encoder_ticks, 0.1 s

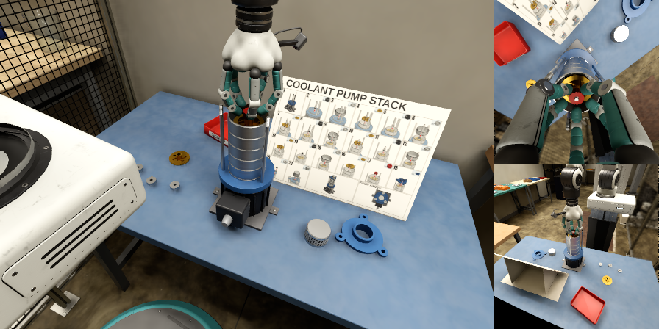R joints 13 14 127 0 39 168, 460 -88 304, 0 0 -100, -100 2 0, 33, tips 0 -25 147, 23 -8 146, 14 20 146, -15 20 147, -23 -8 146. Torso joints 804. Base. Camera 34 -304 584, 66 33 -68, 48 -88 3
2192,2207,3491,2050,2496,3964,33,0,-25,147,23,-8,146,14,20,146,-15,20,147,-23,-8,146,804,0,0,2048

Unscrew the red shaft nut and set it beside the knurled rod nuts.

2192,2220,3493,2050,2480,3964,31,0,-23,147,22,-7,146,13,19,146,-14,18,147,-22,-7,146,804,0,0,2048
